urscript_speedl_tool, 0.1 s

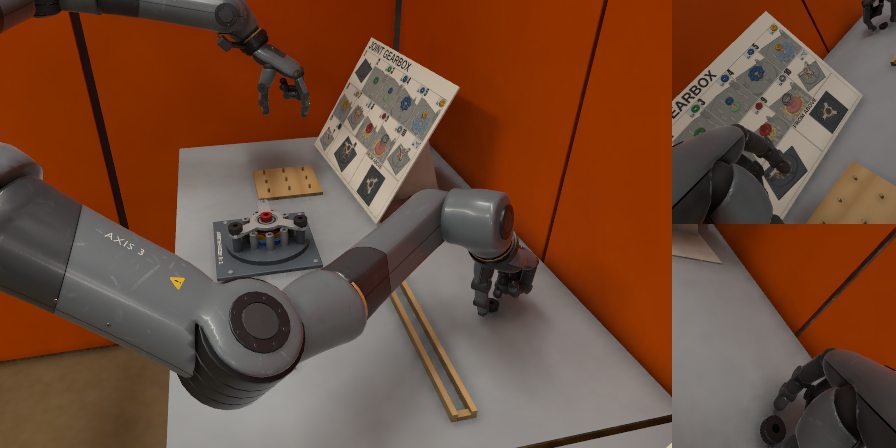R 246 537 659, 0 100 0, 75 0 66, 21, tips 17 20 123, 26 72 125, 6 44 75, -13 40 67. L -109 395 1133, 0 100 0, -100 0 7, 45, tips 16 -4 124, 27 -88 125, 6 -44 75, -13 -41 67. Base. Camera 559, 0 52 85, 100 0 0

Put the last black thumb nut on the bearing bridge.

speedl(in_tool([0.001, 0.002, 0.014, 0.00, 0.00, 0.00]), a=5) # right
rq_move(200) # right
set_thumb([0.000, 0.000, 0.000]) # right
set_index([0.000, 0.000, 0.000]) # right
set_middle([0.000, 0.000, 0.000]) # right
set_ring([0.000, 0.000, 0.000]) # right
speedl(in_tool([0.000, 0.000, 0.000, 0.00, 0.00, 0.00]), a=5) # left
rq_move(135) # left
set_thumb([0.000, 0.000, 0.000]) # left
set_index([0.000, 0.000, 0.000]) # left
set_middle([0.000, 0.000, 0.000]) # left
set_ring([0.000, 0.000, 0.000]) # left
set_base([0.000, 0.000, 0.00])
